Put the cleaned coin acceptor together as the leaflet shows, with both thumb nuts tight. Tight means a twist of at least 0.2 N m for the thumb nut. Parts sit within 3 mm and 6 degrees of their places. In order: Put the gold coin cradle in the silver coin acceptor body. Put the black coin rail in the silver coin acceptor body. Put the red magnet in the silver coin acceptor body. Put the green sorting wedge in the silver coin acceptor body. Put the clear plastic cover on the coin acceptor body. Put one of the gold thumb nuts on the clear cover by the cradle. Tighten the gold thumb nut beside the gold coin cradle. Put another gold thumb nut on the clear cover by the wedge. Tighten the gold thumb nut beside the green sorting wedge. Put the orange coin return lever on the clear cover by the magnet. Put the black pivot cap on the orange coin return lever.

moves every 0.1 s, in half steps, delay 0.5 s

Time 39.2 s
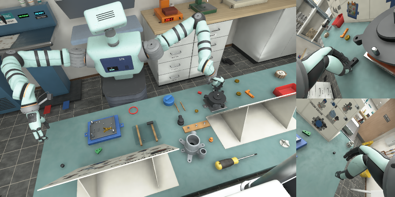C548 R372649342500600500522500402048t513509604i518569605m504570605e319601422 L591680428500600500400500492007t513471604i519452605m503451605e564601493

L499484504
L499478504
L499468504
L499454502
L500436500
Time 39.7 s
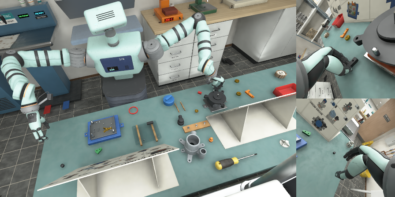C548 R372649342500600500522500402048t513509604i518569605m504570605e319601422 L591679428500600500400500492006t513471604i517452605m503452605e564601493

L499424497e491500518
L484420490500506500500
L467424480500514500500
L444448467500524500500
L426476457500530500500e512506477
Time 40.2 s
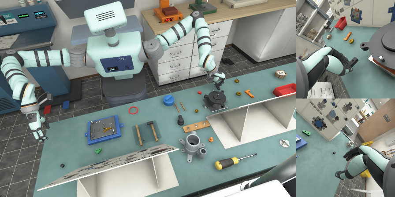C548 R372649342500600500522500402048t513509604i518569605m504570605e319601422 L591669428500600500400500492006t513471604i517452605m503452605e561599497

L420492451500532500500t501481493
L419498448500534500500
L419500448499534502500
L420498451499534502500
L418496450499534502500
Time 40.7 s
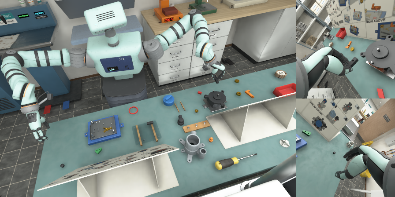C548 R372649342500600500522500402048t513509604i518569605m504570605e319602422 L580653421500600500400500508006t513471604i517452605m503452605e561600498

L416494449499534502500
L415496451500534500500
L415498451499534502500
L417496454499532502500
L417494458499532502500
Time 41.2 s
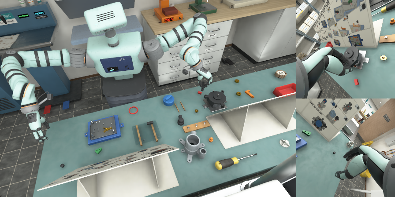C548 R372649342500600500522500402048t513509604i518569605m504570605e319602422 L558653406500600500408500539006t513471604i517452605m503452605e566601485

L414496461499530502500e497512412
L411496464499528502500
L409498468500528500500
L408500472500528500500
L407500474499526502500t500480492
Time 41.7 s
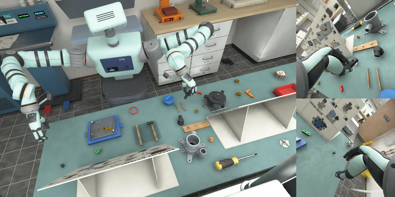C548 R372649342500600500522500402048t513509604i518569605m504570605e319602422 L535652393500600501425500566006t513471604i517452605m503452605e570605463

L409500476497524501500
L409502483497522501500
L407502486499520502500
L407502488499520502500
L405504488499520502500
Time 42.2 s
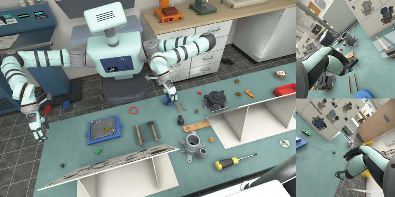C548 R372649342500600500522500402048t513509604i518569605m504570605e319602422 L507653383500600501446500584006t512471604i517452605m503452605e564608437

L407506486499520502500
L407504486499522502500
L409504487499522502500e433522444
L412504486499520502500
L412504486499520502500
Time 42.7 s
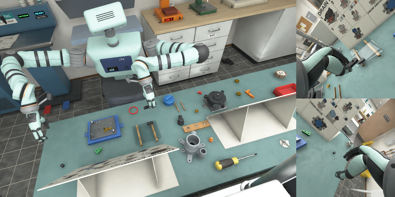C548 R372649342500600500522500402048t513509604i518569605m504570605e319601423 L484654378500600501462500593006t512471604i517452605m503452605e548608415

L410500485497520501500e428526464
L409502487499520502500
L409504487499520502500
L410512485499520502500t503481492i500512495m501508496
L418518486499518504500e435548481
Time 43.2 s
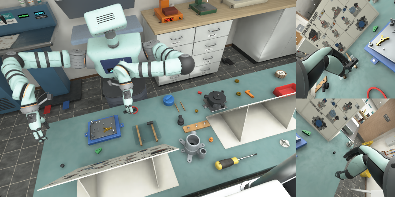C548 R372649342500600500522500402048t513509604i518569605m504570605e319603423 L458656373501600501481499598006t512471604i517452605m503452605e529611400

L450534491499512504500
L482546498
L499540502
L504530501
L504516501
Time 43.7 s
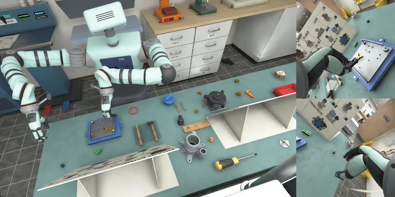C548 R371650342500600500522500402048t513509604i518569605m504570605e319602423 L433659369501600501499499600006t512471604i517452605m504452605e508619393

hold
hold
L501496503
hold
hold
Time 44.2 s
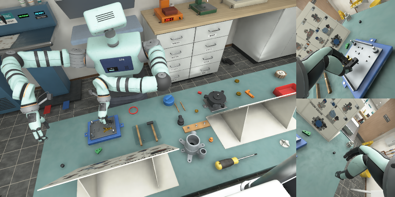C548 R372649342500600500522500403048t513509604i518569605m504570605e319602423 L430669369500600501502499600006t512471604i517452605m504452605e506627392

L503496503
L506496502
hold
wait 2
L499500502496502499500
L497502501492502497500
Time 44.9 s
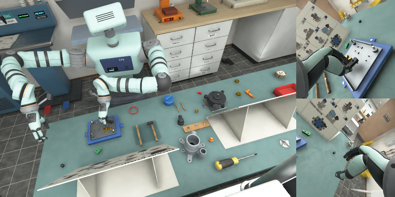C548 R371649342500600500522500402048t513509604i518569605m504570605e319602423 L431669369500600500502500600006t512471604i517452605m504452605e507627392

L499502502
L501502503
hold
L501500503
L501502503
hold
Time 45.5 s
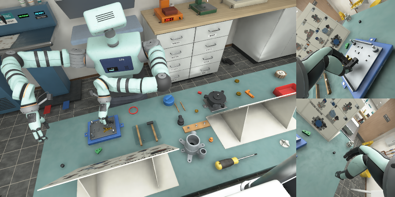C548 R371649342500600500522500402048t513509604i518569605m504570605e319602423 L430670368501600497502503600006t512471604i517452605m504452605e506627392

L501500503
L501500503
L501500503
L503500503t503481493
hold
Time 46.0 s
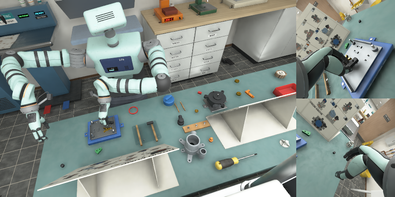C548 R372649342500600500522500402048t513509604i518569605m504570605e319602423 L430671368501600497502503600006t512471604i517452605m504452605e506628392

L501498503
hold
hold
L501498503
L501500503
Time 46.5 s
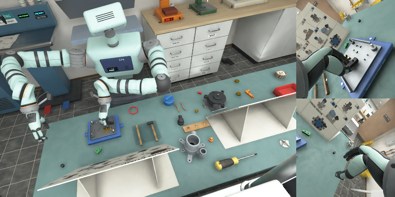C548 R371649342500600500522500402048t513509604i518569605m504570605e319602423 L430672368501600497502503600006t513471604i517452605m504452605e506629392

L501502503
L502502501
hold
hold
hold
Lt501490497i500506498m500504498
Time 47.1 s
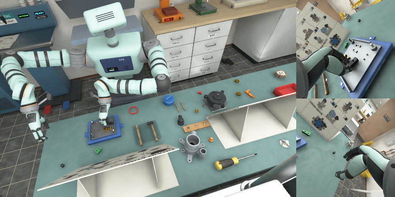C548 R372649342500600500522500402048t513509604i518569605m504570605e319602423 L430673368501600497502503600006t513471604i517452605m504452605e506629392

Lt499500500i500501500m500501500
Lt500501500i500499500m500499500
Lt500501500i500498500m500498500
Lt500501500i500498500m500497500
Lt500502500i500497500m500497500
Lt500505500i500495500m500495500
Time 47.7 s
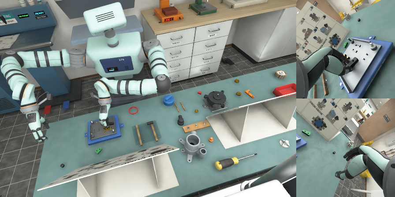C548 R372649342500600500522500402048t513509604i518569605m504570605e319602423 L430673368501600497502503600008t513472605i518452605m504452605e506630392

Lt500504500i500495500m500495500
Lt500502500
Lm499496501
L501498503
hold
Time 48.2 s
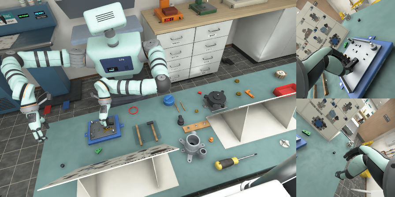C548 R372649342500600500522500402048t513509604i518569605m504570605e319602423 L430673368501600497502503600013t513475605i518449605m504448605e506630392

Lm500497500
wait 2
L501486503
L501476503
L504466501m500500501
L505460504t500501500i500498500
L514460507500498500500
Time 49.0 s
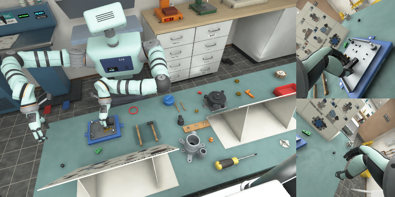C548 R372649342500600500522500402048t513509604i518569605m504570605e319602423 L430673368501600497502503600021t513478605i518444605m503443605e506629392

L526464509502496501500t500502500i500497500m500499500
L533466509t500502500e528486506
L533468509504496501500t500502500
L531474509t500502500i500498500m500498499
L525478507502498501500t500502500
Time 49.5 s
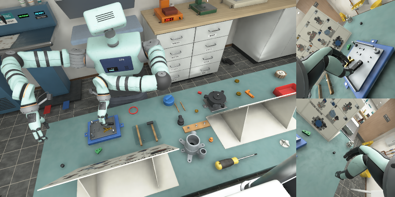C548 R371649342500600500522500402048t513509604i518569605m504570605e319602423 L432665369501600497502503600023t512478605i518443605m503442606e507623392

L519482507
L515486505503498499500m500499500
hold
L504496501500500500500
hold
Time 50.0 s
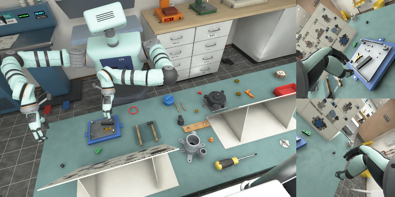C548 R372649342500600500522500402048t513509604i518569605m504570605e319602423 L439658371500600499499501600028t512481605i518440605m503440605e514618394

hold
hold
Lt500504500i499496501m500503499
Lt500512501i498486502m501514489
Lt500521500i496478500m501523473
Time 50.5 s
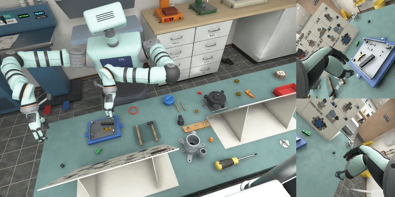C548 R372649342500600500522500402048t513509604i518569605m504570605e319602423 L441656371500600500498500600029t512482605i518439605m503439605e516617395

Lt501524498i496478497m501519465
Lt501518498i497486497m501509471
Lm501502487
Lm501501495
Lm500500497
L505496504t500499500i500501500
R510498501500498500500 L523496508500502500500
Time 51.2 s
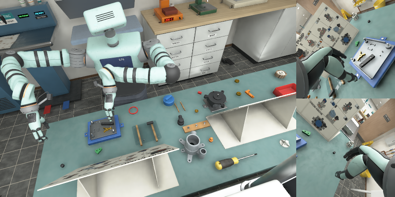C548 R372649342500600500522500402048t513509604i518569605m504570605e319602423 L441656371500600500498500600052t513504605i514415605m504463573e516617395

R521500501500494500500m500499500 L543494511500504500500t500497501i500502500
R530500500500492500500 L564494512500506500500i500502501
R537500498498492499500i500499500 L578494513500506500500t500495501i500505501e577522527
R541502498498490499500 L586494515500508500500t500493502i500508502
R541504498500490500500t500501500 L592494516500508500500t500497500i500503500
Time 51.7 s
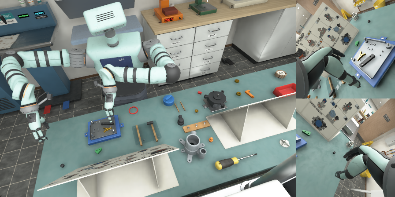C548 R373650342500600500523500403048t513509604i518569605m504570605e319602422 L444656372500600500500500600058t513509603i513413604m505464562e518617395

R541504498500490500500m500499500 L593492518501508498500t500496500i500503500
R543504498500488500500 L594492523501508498500i500503499
R543504498500488500500 L593490520500508500500t500497500i500504500e582516580
R543506498500490500500t500501500 L591490517500508500500t500497500i500505500
R544506496500490500500i500499500 L593492518501510498500i500505500
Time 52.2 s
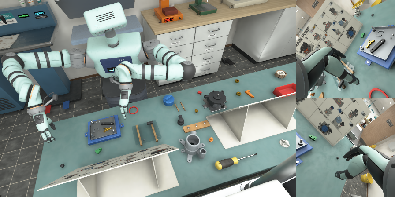C548 R382651341500600500531500405047t513509604i518569605m504569605e322602417 L464655375499600500506500600049t513503605i513420606m505464562e540621405

R544506496498488499500 L595494519503510499500t500495500i500505500
R541504498498488499500t500501500m500499500 L597494519503508499500t500494500i500501500
R539504499500490500500 L598494522500508500500t500497500i500505500
R537504498500490500500t500505500i500497500m500498500 L596494523500510500500t500501500i500502500
R537504498500488500500t500501500i500499500m500499500 L593494526501510498500t500497500i500505500
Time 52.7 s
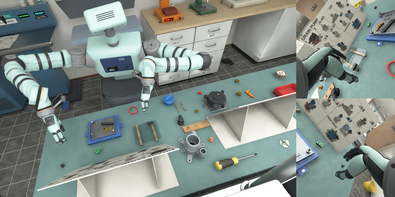C548 R393653340500600501541501409046t513510604i518568605m504568605e328602410 L490653380500600499515501599041t513499605i513426605m505464562e563622429

R539504499500488500500 L589494531501512498500t500491500i500505500
R539504497498490499500t500499500 L586496539500514500500
R537504496498490499500 L585496547500514500500t500501500e457440585
R539504499500488500500 L581498554500514500500t500496499i501509499m500500499
R541506498500488500500i500499500m500499500 L577506559500516500500t500499499i500502500m500499500
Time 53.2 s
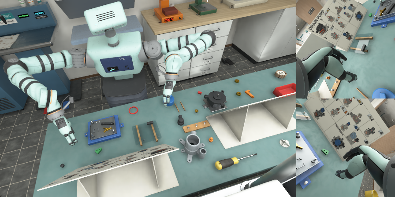C548 R405655339500600500551501414041t513513604i518566605m504567605e334603403 L516653386500600500523500597035t513495605i513431605m505464562e570606465

R539508497498490499500i500500501 L573510564500516500500t499496499i499501500
R533514497498492499500t500501500i500499500 L568510566501518498500i499501500m500500501
R527522495501492498500 L565510568503520499500t500493500i500508499m500500499e497534550
R517530493501494498500 L564510565503518499500t500497500i500501500m500501500e503548546
R508536494 L563514561503518499500t500495500i500504500m500500499
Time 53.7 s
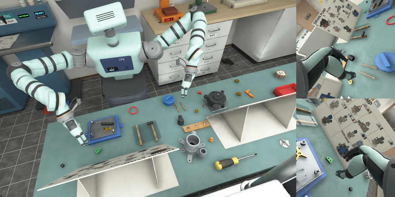C548 R416657337500600500560501420042t513512604i518567605m504567605e341604397 L539654399500600500536500593022t513487604i514440605m505464562e559590490

R506538496498498499500 L553534553503518499500t500500501i500497500m500500501e504532518
R504538495 L542556544503516499500t500501500i500498500
R503534497 L526564528503512497500t500501500
R503526499 L512558513
R500516500 L504542506503504499500
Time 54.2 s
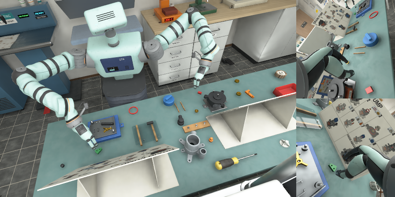C548 R423665336500600500564500423040t513513604i518566605m504566605e346608392 L558657417499600499550501587016t513482604i513442605m505464562e556599505

R497508501500498500500 L501526504
R497502501 L500510506
hold
L497496501
hold
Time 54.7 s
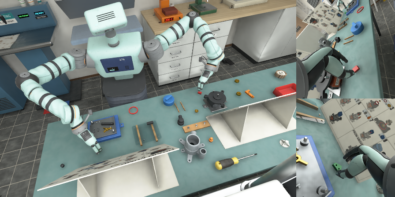C548 R424674334500600500565500424040t513513604i518566605m504566605e347613390 L566673423500600500557500582017t513482604i513440605m505464562e559604505

R499498502
hold
L496496501
hold
hold
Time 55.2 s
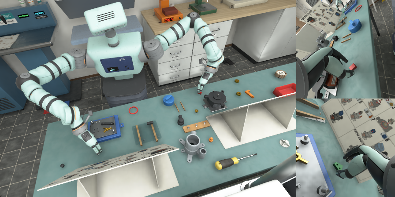C548 R424674334500600500566500424040t513513604i518566605m504566605e348614390 L566675423500600501558500582017t513482604i513440605m505464562e559604504

L497496503
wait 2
R497500501 L497500501
R497504501t500501500i500499500 L497504501t500499500
R497508501m500499500 L497506503t500499500
R497512503 L499508504i500499500
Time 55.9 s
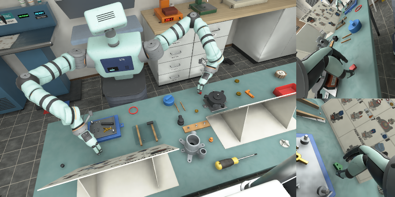C548 R424675334500600500566500424040t513513604i518566605m504566605e348614390 L565675423500600501558500582017t513482604i513440605m505464562e559604505

R497514503 L499508502i500500501
R497514501 L499508502i500499500
R497512501 L499508504i500501500
R497508501t500501500 L497508503
R497504503t500501500 L497504503
R497504503t499500500 L497500503
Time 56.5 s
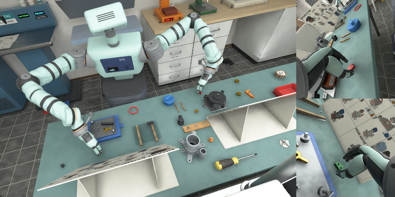C548 R424677334500600500566500424039t513514604i517565605m504565605e348615390 L565677424500600501558500582017t513481604i513440605m505464562e560605504

Rt500499500
L499498502
hold
hold
hold
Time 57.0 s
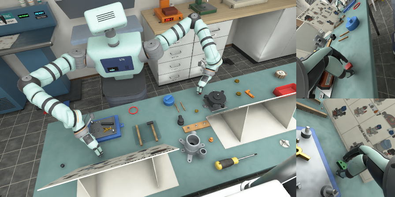C548 R424681334500600500566500424038t513514604i517565605m504565605e348617390 L565680424500600501558500582016t513481604i513440605m505464562e560605504

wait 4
Rt500505500i500496500m500495500 Lt500495500i500505500
hold
Ri500495500m500495500 Li500505500
Rt500504500i500496500m500495500 Lt500496500i500505500
Rt500504500i500496500m500495500 Li500505500
Rt500504500i500496500m500495500 Lt500496500i500505500
Rt500504500i500496500m500495500 Lt499496500i500506500
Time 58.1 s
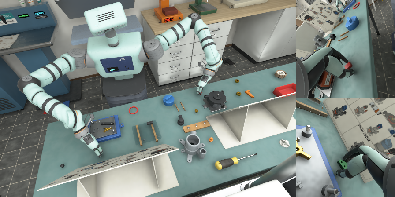C548 R424681334500600500566500424032t513517604i517562605m504561605e348617390 L565680424500600501558500582011t513478604i513443605m505464562e560605503

Rt500504500i500496500m500495500 Lt500498500i500501500
Rt500504500i500496500m500495500 Lt500495498i501506497m500500499
Rt500499500i500496500m500499500 Lt501489496i502512495m500500497
Ri500495500m500500499 Lt502484494i503516493
Ri500495500 Li503515494m500500497
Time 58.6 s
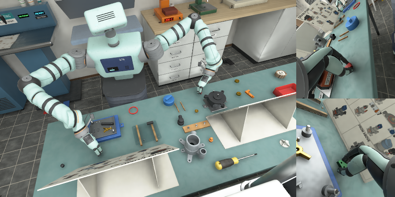C548 R424681334500600500566500424020t513522604i517556605m504554605e348617390 L565680424500600501558500582004t513473605i513449606m505464562e560605503

Ri500495500 Lm500500497
Rt500506499i500499499m500498499
Rt500511497i500497498m500497499 Lm500500497
Rt501510498
Rt501509498i500496498m500496499
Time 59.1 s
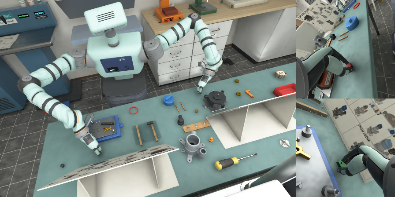C548 R424681334500600500566500424017t513521605i517550606m504552605e348617390 L565680424500600501558500582002t513472604i514451605m505463560e560605503

Rt501510498i500494498 Lm500500498
Rt500511497m500495498
R497494503t500512497i499493498 L497494501
R495492502m500495498 L497490501t503486495m500499498
R497488501 L497486501
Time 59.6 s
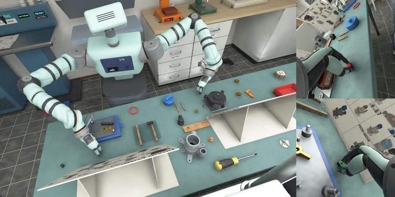C548 R424681334500600500566500424014t513524604i518549605m504552605e348617390 L565680424500600501558500582002t513472604i515451605m505463556e560605503

R499482502t501513496i500493497 L497482501
R499478502i500492497 L497472501
R499474502m500494498 L499460502
R497468501 L499444502
R497462501t501514496 L497426501
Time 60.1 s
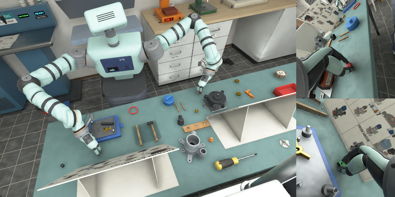C548 R424680334500600500566500424014t513524604i517549605m503552605e347616390 L565679424500600501558499582003t513472604i515451605m505462553e560605504

R499458502 L482424490498496499500
R499456504 L461436471500490500500
R498456506t501515496i499492497 L443454457500488500500
R497454509500502500500i499491497e499472508 L430474446499486502500
R495460520t501515495m501494497 L426486440499484502500
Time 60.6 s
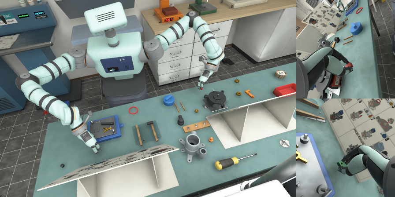C548 R424672334500600500565500424013t513524604i518549605m503551605e347613391 L565666424500600501558499582003t514472604i515451605m505462553e557602507

R492472533500504500500m501493497 L426492440497484501500
R492482542500506500500 L424494439497484501500e524488438
R492490546500506500500 L425492437498482499500
R492496546500506500500 L424492439498482499500
R490500545502504501500 L420494444497482501500
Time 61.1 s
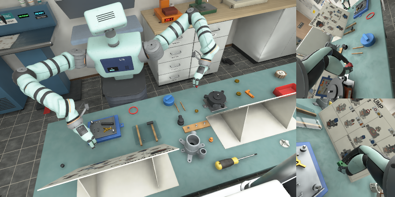C548 R423661336500600500565500424013t513525604i517549605m503551605e346606393 L550656411500600501547499588003t514472604i515451605m505462553e558597501

R491498543502504501500 L416496449497482501500t503485495
R493498544500506500500 L414496455497480501500
R492500546500506500500 L410498460497478501500
R492500546500506500500 L409500464498476499500e518588360
R492500546502506501500 L408500467498474499500
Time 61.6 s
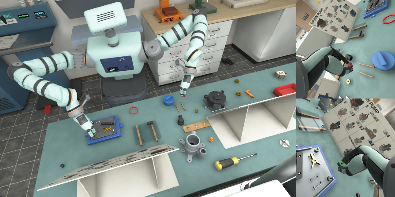C548 R421659348500600500561500421013t513525604i517549605m504551605e341603398 L530655394500600502532498595003t514472604i515451605m505462553e564595482

R492498546502504501500 L406498473498474499500
R492500546500504500500 L404500477498476499500
R492500546501506498500 L404502479498476499500
R492508540 L403502481498474499500
R494524528502502501500 L407502482497474501500
